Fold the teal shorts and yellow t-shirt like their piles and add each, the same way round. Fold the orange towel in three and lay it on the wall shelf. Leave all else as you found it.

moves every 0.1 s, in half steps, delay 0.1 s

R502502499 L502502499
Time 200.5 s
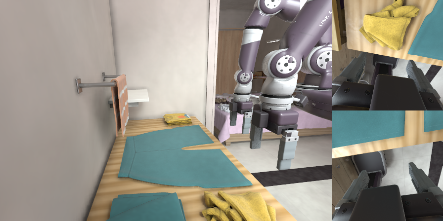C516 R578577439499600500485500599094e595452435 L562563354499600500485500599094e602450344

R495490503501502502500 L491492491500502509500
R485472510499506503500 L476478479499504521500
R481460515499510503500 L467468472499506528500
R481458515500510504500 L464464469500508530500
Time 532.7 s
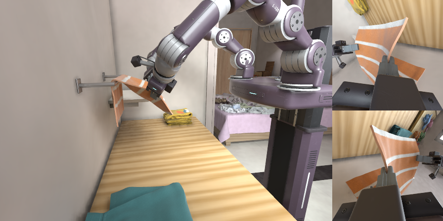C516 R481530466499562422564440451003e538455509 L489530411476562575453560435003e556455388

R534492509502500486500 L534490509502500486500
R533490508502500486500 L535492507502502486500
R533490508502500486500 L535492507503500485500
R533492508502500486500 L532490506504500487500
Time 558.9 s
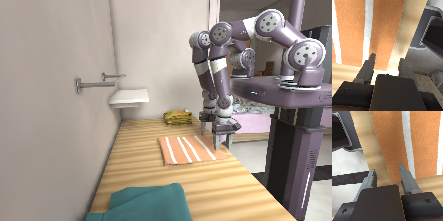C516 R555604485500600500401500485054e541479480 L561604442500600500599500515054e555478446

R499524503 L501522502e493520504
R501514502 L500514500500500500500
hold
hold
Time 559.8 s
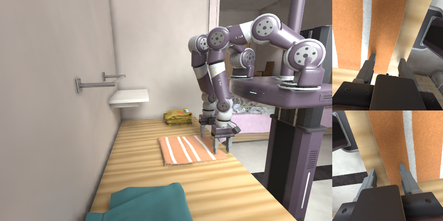C516 R554607486500600500401500485054e540483480 L561607442500600500599500515054e554481447

R503506501
R500508500 L503506501
R500508500 L503508501
R500506500 L502508499
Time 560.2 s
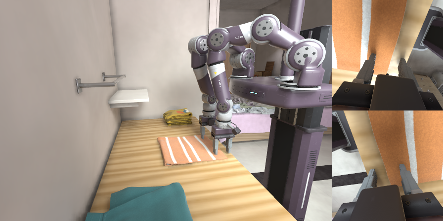C516 R555608486500600500401500485054e539484480 L561608442500600500599500515054e554482447

R502508499 L500506500
L500506500
R500506500 L502506499
L502506499
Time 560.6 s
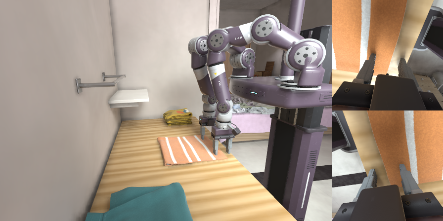C516 R555609486499600500401499485054e539484480 L561608442499600500599501515054e554483447

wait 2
R499506498499500498460 L499506498499500498460
R495506498499500498460 L495506498499500498460
R493508499502500499460 L495506498501500497460
R496506500502500499493 L495506498502500499493
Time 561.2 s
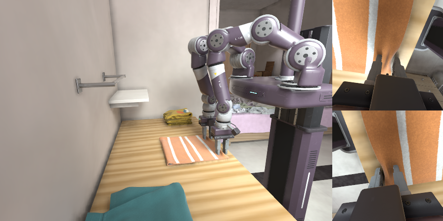C516 R554609486499600499401499485014e539484480 L560608442500600500599500515012e554483446

R493506499499500498495 L492506497500500500495
R490508498 L490506498
R490506498 L488508499
R490506498 L488506499
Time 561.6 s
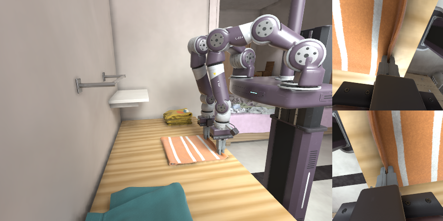C516 R552609486500600499401500485005e539484481 L559608442500600500599500515005e553483445

R490508498 L490506498
hold
hold
hold
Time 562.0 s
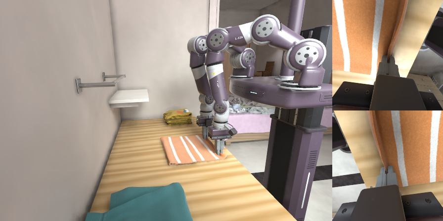C516 R551609485500600499401500485005e538484481 L558608442500600500599500515005e553482445

R497506499
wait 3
Re517500502
Re531498508
Re542498512
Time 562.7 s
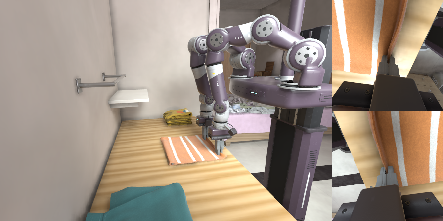C516 R551609485500600499401500485005e539483481 L558608442500600500599500515005e553482445

Re546498514
Re546498514
Re549498515
Re549498515
Re549498515
Re557496518
Re571496524
Re574496525
R499502498 L498502501
R497490499 L496490500
R496480500503500501500 L495480498
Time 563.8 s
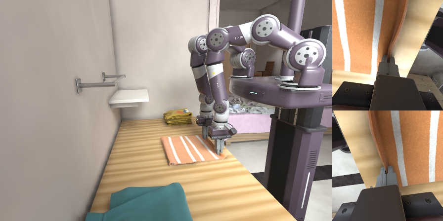C516 R551607485500600499401500485005e540482481 L557607442500600500599500515005e553481444

R497474499 L496476497
R495474498 L495474498
R490478498 L492478497
R486482498 L486480498
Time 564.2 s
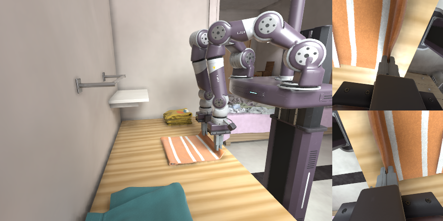C516 R549601485500600500401500485005e541476482 L556601441500600500599500515005e554475442

R486482498 L485482497
R486482498 L486482498
R485482497 L486482498
R485482497 L485482497
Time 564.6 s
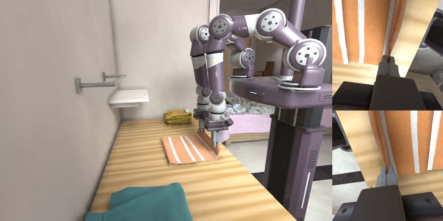C516 R545597485500600500401500485005e542470483 L552596441500600500599500515005e554470440

R485482497 L485482497
R483480498 L484480499
R486480498 L486480498
R485482497 L483484498
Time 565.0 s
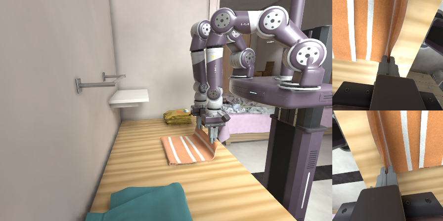C516 R541591484500600500401500485005e543465484 L548591440500600500599500515005e555466438

R478486496e543490518 L478486498e487486493
R476490497 L476488497
R476490497e494490501 L478490496e497494495
R475490495 L473490496
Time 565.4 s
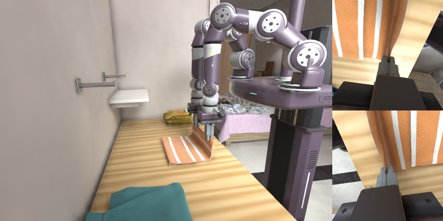C516 R537588483500600500401500485005e547463487 L543588440500600500599500515005e554463436

R473490496 L472490494
R474488498 L475490495
R476488497 L476488497
R475490495 L474490498
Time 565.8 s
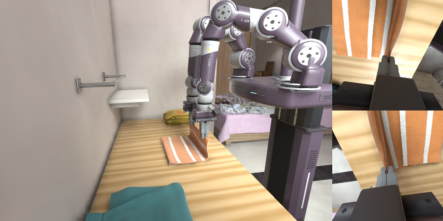C516 R531585483500600501401500485005e546461487 L537585439500600500599500515005e553461434

R473490496 L473490496
R473492496 L475492495
R475500495501500497500 L478500496501500497500
R478506496 L478508496500500496500
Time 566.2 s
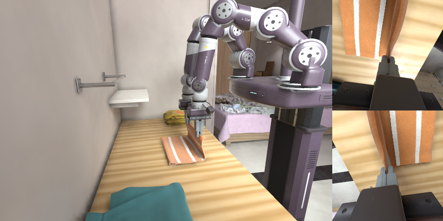C516 R525583482501600501401501485005e545461487 L531583438501600500599499515005e552461432

R478510496501500497500 L476510497498500496500
R476510497501500497500 L477510499498500496500
R478510496502500495500 L476510497498500496500
R478510496502500495500 L478510496500500496500
